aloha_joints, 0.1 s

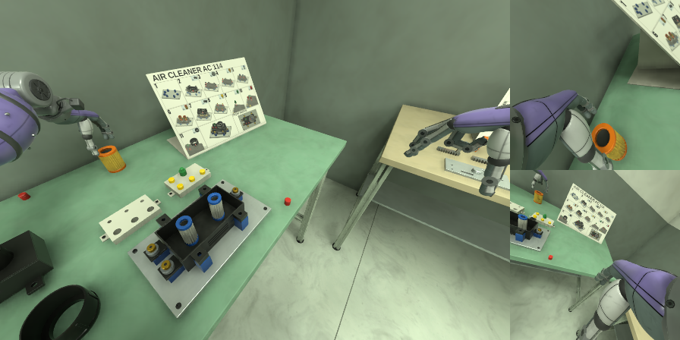R joints 109 91 -59 116 99 -71 1, 438 -349 1052, -1 0 -100, 90 43 -1, 96, tips 15 -12 123, 23 106 124, 6 106 125, -10 41 66. L joints 102 48 -46 48 57 -67 4, 675 488 951, 0 0 -100, -98 -22 0, 85, tips 15 3 125, 24 -96 125, 6 -97 126, -10 -40 66. Torso joints 380. Base. Head 0 41. Camera 186 0 1267, 75 0 -66, 0 -100 0
[1.786, 0.841, -0.800, 0.831, 1.002, -1.166, 0.067, 0.88, 0.015, 0.003, 0.125, 0.024, -0.096, 0.125, 0.006, -0.097, 0.126, -0.010, -0.040, 0.066, 1.901, 1.592, -1.021, 2.032, 1.726, -1.246, 0.020, 1.00, 0.015, -0.012, 0.123, 0.023, 0.106, 0.124, 0.006, 0.106, 0.125, -0.010, 0.041, 0.066, 0.380, 0.000, 0.000, 0.000, 0.002, 0.720]

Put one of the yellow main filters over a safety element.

[1.774, 0.835, -0.798, 0.819, 1.002, -1.148, 0.062, 0.88, 0.015, 0.003, 0.125, 0.024, -0.097, 0.125, 0.006, -0.096, 0.126, -0.010, -0.040, 0.066, 1.901, 1.591, -1.021, 2.032, 1.726, -1.246, 0.021, 1.00, 0.015, -0.012, 0.123, 0.023, 0.106, 0.125, 0.006, 0.106, 0.125, -0.010, 0.041, 0.066, 0.380, 0.000, 0.000, 0.000, 0.002, 0.719]
